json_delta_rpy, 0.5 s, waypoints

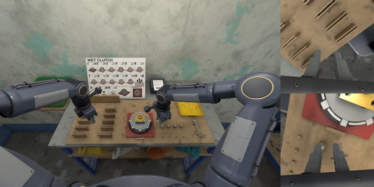R 451 -120 88, 0 1 -100, 92 40 0, 20. L 413 245 164, 0 0 -100, -71 -70 0, 24. Base. Camera 54 -1 723, 70 -1 -72, -1 -100 0

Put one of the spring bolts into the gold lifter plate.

{"right": {"position": {"x": -3.0, "y": -28.2, "z": -28.4}, "rotation": {"roll": -0.1, "pitch": 0.1, "yaw": 5.6}}, "left": {"rotation": {"roll": 0.1, "pitch": 0.1, "yaw": 0.0}}, "base": {"forward": 0.0, "left": 0.2, "turn_left": 0.0}}
